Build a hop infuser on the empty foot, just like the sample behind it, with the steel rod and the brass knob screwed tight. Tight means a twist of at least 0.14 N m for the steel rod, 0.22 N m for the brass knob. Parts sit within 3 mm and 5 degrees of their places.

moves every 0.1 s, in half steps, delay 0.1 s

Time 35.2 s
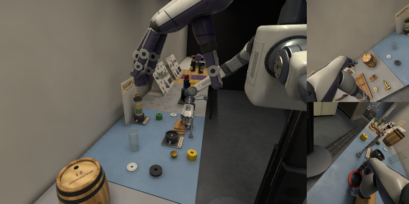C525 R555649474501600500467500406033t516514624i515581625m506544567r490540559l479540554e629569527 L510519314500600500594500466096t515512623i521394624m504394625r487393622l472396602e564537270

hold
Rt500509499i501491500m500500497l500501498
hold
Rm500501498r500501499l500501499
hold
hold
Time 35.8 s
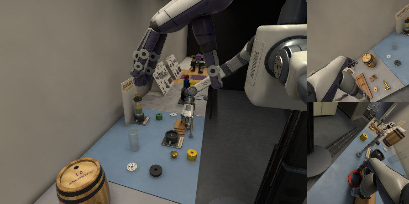C525 R555649474500600500467500406034t515514624i515581625m506545563r490542557l478542551e629569527 L510519314500600500594500466096t515512623i521394624m504394625r487393622l472396602e564537270

R500496500r499501499
R500490500
R499480502
R496472502
R489464501
R486460501
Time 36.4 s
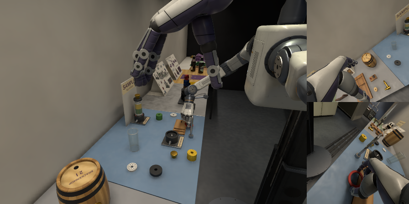C525 R555644475500600500467500406034t515514624i515582626m506545563r490542556l478542551e629566528 L510519314500600500594500466096t515512623i521394624m504394625r487393622l472396602e564537270

R482460500
R480462499
R486474498
hold
hold
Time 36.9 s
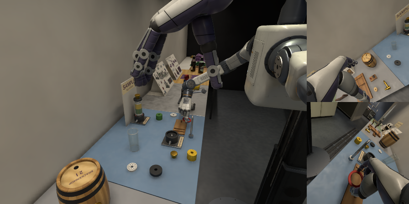C525 R551635475500600500467500406034t515514624i515582626m506545563r490542556l478542551e627565529 L510519314500600500594500466096t515512623i521394624m504394625r487393622l472396602e564537270

hold
R493496496
R482490490
R472482484
R466478479
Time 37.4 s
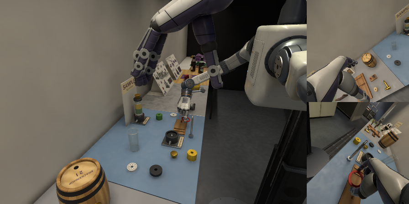C525 R548634473501600500467500406034t515514624i515582626m506545563r490542556l478542551e625566528 L510519314500600500594500466096t515512623i521394624m504394625r487393622l472396602e564537270

R460476476
R457478474
R457484471
R460490466
R466496460
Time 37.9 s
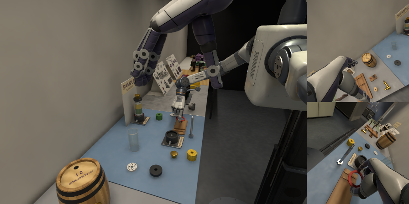C525 R537629466501600500467500406034t515514624i515582626m506545563r490542556l478542551e614569525 L510519314500600500594500466096t515512623i521394624m504394625r487393622l472396602e564537270

R468500457
R471502454
R471500451
R471500451
R471502451
